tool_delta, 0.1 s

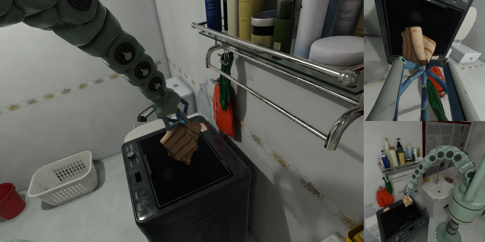R -85 446 600, 15 87 47, 38 -48 79, 2, tips 0 -12 189, 10 -3 189, 3 5 186, -2 3 186, -5 -2 187. Camera 1612, -10 59 80, 98 17 0

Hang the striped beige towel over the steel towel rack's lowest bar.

R498502497500500504537t500531484i460513476m479472480r520473481l534511480
